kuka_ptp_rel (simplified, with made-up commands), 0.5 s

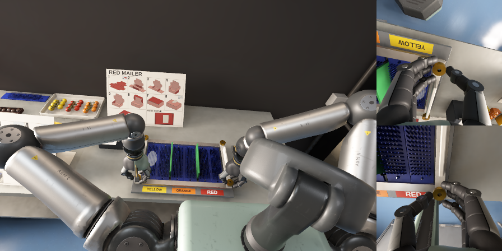R joints 133 18 -127 129 -50 17 -83, 399 -85 53, 4 -1 -100, 14 -99 1, 29, tips 0 -22 145, 23 13 145, 0 24 148, -23 13 145. L joints 131 62 -128 133 -77 12 75, 396 308 51, 2 0 -100, -15 99 0, 29, tips 0 23 145, 23 -12 144, 0 -25 148, -23 -13 144. Torso joints 669. Base. Camera -81 181 806, 73 -8 -68, 0 -99 11

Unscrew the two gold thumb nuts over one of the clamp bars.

R: PTP_REL {A1 -3.18, A2 1.95, A3 3.75, A4 0.03, A5 -4.52, A6 -1.09, A7 56.45}
R: GRIP(33.3)
R: SET_thumb({thumb_x 0.0, thumb_y -2.9, thumb_z 0.1})
R: SET_index({index_x 0.0, index_y 8.7, index_z 1.2})
R: SET_middle({middle_x 0.0, middle_y -1.6, middle_z -1.9})
R: SET_ring({ring_x 0.0, ring_y 8.8, ring_z 1.2})
L: PTP_REL {A1 0.57, A2 -0.21, A3 -0.50, A4 0.14, A5 0.07, A6 0.12, A7 -56.99}
L: GRIP(34.4)
L: SET_thumb({thumb_x 0.0, thumb_y 4.4, thumb_z 0.6})
L: SET_index({index_x 0.0, index_y -8.7, index_z 2.2})
L: SET_middle({middle_x 0.0, middle_y 1.6, middle_z -0.7})
L: SET_ring({ring_x 0.0, ring_y -7.6, ring_z 2.2})
SET_base({forward 0.1, left -0.2, turn_left -0.05})
